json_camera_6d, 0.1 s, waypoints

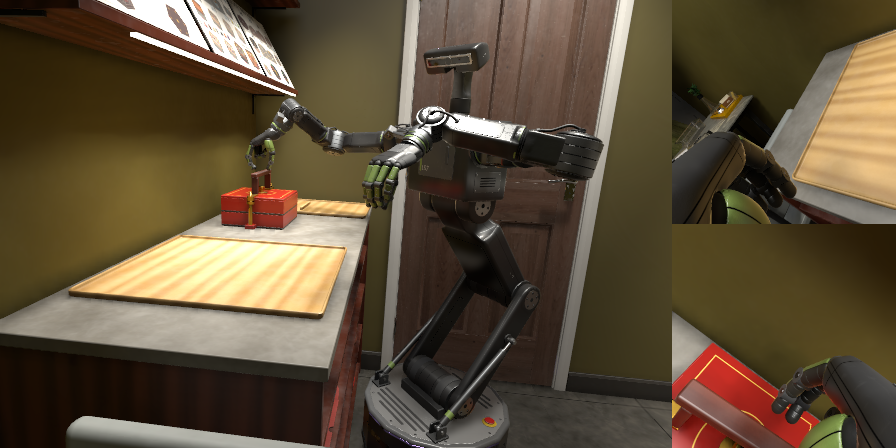R -264 -203 1502, -4 98 21, -99 -6 10, 38, tips 15 20 124, 24 73 125, 6 73 125, -10 40 66, -21 39 60. L 90 -46 914, -20 98 7, 73 10 68, 24, tips 15 -27 124, 21 -66 125, 4 -67 126, -12 -66 122, -27 -69 109. Base. Camera 1196, 4 -98 -22
{"right": {"position": [-0.264, -0.203, 1.502], "rotation": [-0.111, 0.209, -0.972, -0.993, -0.064, 0.100], "gripper": 0.038, "thumb": [0.015, 0.020, 0.124], "index": [0.024, 0.073, 0.125], "middle": [0.006, 0.073, 0.125], "ring": [-0.010, 0.040, 0.066], "little": [-0.021, 0.039, 0.060]}, "left": {"position": [0.090, -0.046, 0.914], "rotation": [-0.654, -0.189, 0.732, 0.730, 0.097, 0.677], "gripper": 0.024, "thumb": [0.015, -0.027, 0.124], "index": [0.021, -0.066, 0.125], "middle": [0.004, -0.067, 0.126], "ring": [-0.012, -0.066, 0.122], "little": [-0.027, -0.069, 0.109]}, "base": [0.000, 0.000, 0.000]}

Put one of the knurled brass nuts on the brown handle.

{"right": {"position": [-0.264, -0.212, 1.510], "rotation": [-0.104, 0.218, -0.970, -0.993, -0.070, 0.090], "gripper": 0.038, "thumb": [0.015, 0.020, 0.124], "index": [0.024, 0.073, 0.125], "middle": [0.007, 0.073, 0.125], "ring": [-0.010, 0.040, 0.065], "little": [-0.022, 0.039, 0.058]}, "left": {"position": [0.090, -0.047, 0.915], "rotation": [-0.659, -0.187, 0.728, 0.726, 0.095, 0.682], "gripper": 0.025, "thumb": [0.015, -0.027, 0.124], "index": [0.021, -0.066, 0.125], "middle": [0.004, -0.066, 0.126], "ring": [-0.012, -0.067, 0.122], "little": [-0.027, -0.069, 0.109]}, "base": [0.000, 0.000, 0.000]}
